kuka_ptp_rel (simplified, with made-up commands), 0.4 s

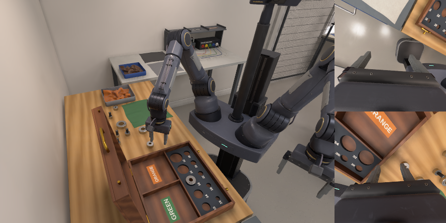R joints -15 32 -4 99 -22 55 -5, 468 -144 97, 0 0 -100, 50 -87 0, 57. L joints 20 -1 0 101 -19 74 -16, 346 397 224, 0 0 -100, 0 -100 0, 110. Torso joints 485. Base. Camera 917 352 772, -57 -56 -60, -71 70 2

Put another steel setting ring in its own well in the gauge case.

R: PTP_REL {A1 7.99, A2 -1.46, A3 -1.85, A4 2.57, A5 -0.66, A6 -4.25, A7 -8.37}
L: PTP_REL {A1 0.00, A2 0.07, A3 0.00, A4 -0.06, A5 0.00, A6 0.01, A7 0.00}
